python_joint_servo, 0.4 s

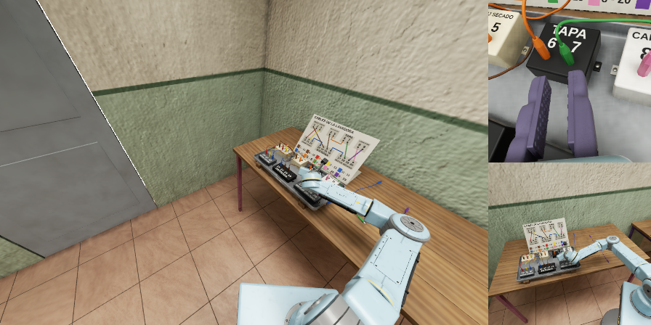R joints 56 95 86 109 48 -96 117, 698 -164 121, 80 -42 -42, -47 -88 0, 16. Torso joints 584. Base. Camera 25 190 741, 76 5 -65, 6 -100 0
arm.servo_j([0.984, 1.657, 1.499, 1.894, 0.836, -1.680, 2.045])
arm.gripper.move(0.016)
torso.move(0.584)
base.move(0.000, 0.000, 0.000)

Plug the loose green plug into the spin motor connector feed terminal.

arm.servo_j([1.046, 1.544, 1.566, 1.923, 1.085, -1.580, 1.884])
arm.gripper.move(0.021)
